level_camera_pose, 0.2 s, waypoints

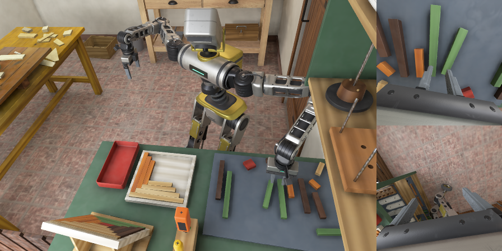R -393 874 1299, 0 100 0, 27 0 96, 110. L 290 981 590, 0 100 0, -96 0 28, 32. Base. Camera 1049, -6 72 69, 100 8 0
R402719575500600500527500596110 L572745397500600500404500528032 B500500500

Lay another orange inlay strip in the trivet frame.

L584747397500600500401500517032
